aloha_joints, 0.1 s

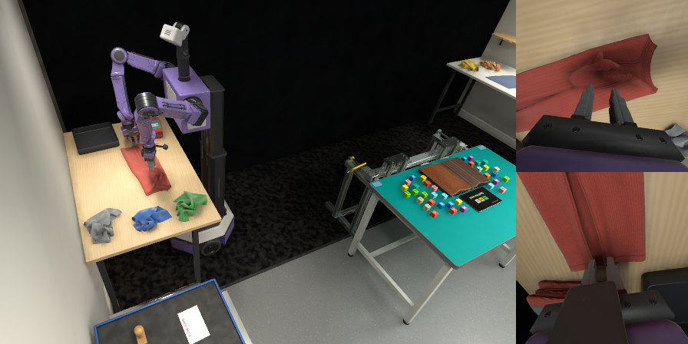R joints 119 17 19 121 -71 -30 -8, 353 -187 857, -9 0 -100, 100 0 -9, 20. L joints 123 14 28 132 74 35 -111, 312 134 894, 0 0 -100, 42 91 0, 30. Torso joints 840. Base. Camera 563 1729 2219, -39 -65 -65, -89 46 8
[2.153, 0.245, 0.480, 2.310, 1.291, 0.616, -1.933, 0.32, 2.076, 0.300, 0.327, 2.106, -1.243, -0.518, -0.141, 0.21, 0.840, 0.000, 0.000, 0.000]

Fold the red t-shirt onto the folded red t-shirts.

[2.137, 0.275, 0.483, 2.339, 1.216, 0.646, -1.721, 0.32, 2.076, 0.301, 0.327, 2.106, -1.244, -0.518, -0.141, 0.21, 0.840, 0.000, 0.000, -0.001]
